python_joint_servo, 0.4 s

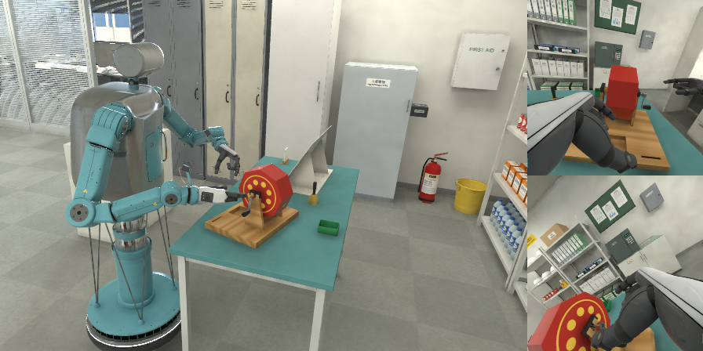R joints -9 29 6 126 39 -28 75, 486 -247 215, 57 79 -21, 81 -58 0, 54, tips 15 0 124, 15 94 125, 6 44 74. L joints 31 37 -41 124 46 -53 62, 429 24 181, -14 -73 -67, -98 19 -1, 47, tips 15 -4 125, 15 -89 125, 7 -44 75. Torso joints 299. Base. Camera 592 -1433 756, 0 93 -37, 100 2 4
right.servo_j([-0.158, 0.503, 0.107, 2.206, 0.680, -0.485, 1.307])
right.gripper.move(0.054)
right.move_thumb(0.015, 0.000, 0.124)
right.move_index(0.015, 0.094, 0.125)
right.move_middle(0.006, 0.044, 0.074)
left.servo_j([0.546, 0.640, -0.716, 2.168, 0.806, -0.927, 1.077])
left.gripper.move(0.047)
left.move_thumb(0.015, -0.004, 0.125)
left.move_index(0.015, -0.089, 0.125)
left.move_middle(0.007, -0.044, 0.075)
torso.move(0.299)
base.move(0.000, 0.000, 0.000)

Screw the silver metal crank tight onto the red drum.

right.servo_j([-0.158, 0.502, 0.107, 2.207, 0.679, -0.486, 1.307])
right.gripper.move(0.055)
right.move_thumb(0.015, -0.001, 0.124)
right.move_index(0.015, 0.095, 0.125)
left.servo_j([0.375, 0.565, -0.832, 2.133, 0.595, -0.831, 1.026])
